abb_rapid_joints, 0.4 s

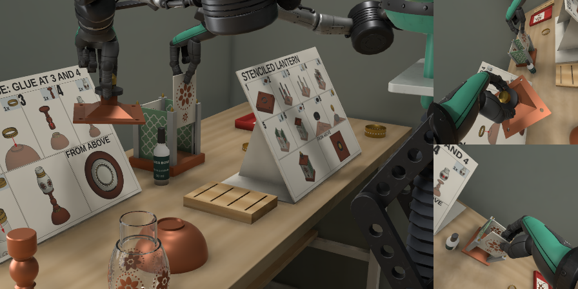R joints 41 20 -45 90 12 -77 46, 578 -86 221, 7 -1 -100, 100 -5 7, 0, tips 15 40 124, 24 53 125, 6 52 125, -10 43 56, -22 42 51. L joints 65 52 -67 80 95 -58 -36, 558 231 259, 0 0 -100, -58 82 0, 43, tips 15 -16 124, 23 -75 125, 6 -73 124, -10 -43 56, -22 -42 51. Torso joints 379. Camera -162 1192 525, 43 -85 -30, -89 -46 2
T_ROB_R: MoveAbsJ [41.2,19.9,-45.0,89.9,12.0,-77.2,45.7], vmax, fine, tool0;
T_ROB_R: g_MoveTo 0.0;
T_ROB_R: Set_thumb [15.1,40.4,123.9];
T_ROB_R: Set_index [23.6,52.6,124.7];
T_ROB_R: Set_middle [6.5,52.0,125.2];
T_ROB_R: Set_ring [-10.3,42.9,55.7];
T_ROB_R: Set_little [-22.0,41.9,51.1];
T_ROB_L: MoveAbsJ [64.9,52.4,-66.6,80.1,95.2,-58.2,-36.4], vmax, fine, tool0;
T_ROB_L: g_MoveTo 43.3;
T_ROB_L: Set_thumb [14.5,-15.9,124.3];
T_ROB_L: Set_index [22.7,-75.0,125.5];
T_ROB_L: Set_middle [5.8,-73.4,124.3];
T_ROB_L: Set_ring [-10.2,-42.8,56.0];
T_ROB_L: Set_little [-21.9,-41.5,50.6];
Set_torso [379.3];

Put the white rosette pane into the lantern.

T_ROB_R: MoveAbsJ [40.1,19.7,-45.5,88.7,11.0,-75.1,46.2], vmax, fine, tool0;
T_ROB_R: Set_thumb [19.1,69.3,109.4];
T_ROB_R: Set_index [20.4,40.1,119.0];
T_ROB_R: Set_middle [4.5,35.2,115.3];
T_ROB_R: Set_ring [-10.6,42.4,55.9];
T_ROB_R: Set_little [-21.3,41.0,51.9];
T_ROB_L: MoveAbsJ [64.9,52.4,-66.6,80.2,95.2,-58.2,-36.4], vmax, fine, tool0;
T_ROB_L: g_MoveTo 28.6;
T_ROB_L: Set_thumb [15.8,-43.0,118.3];
T_ROB_L: Set_index [22.0,-62.6,123.6];
T_ROB_L: Set_middle [6.4,-59.8,120.6];
T_ROB_L: Set_ring [-10.4,-43.1,55.9];
T_ROB_L: Set_little [-21.3,-41.1,51.5];
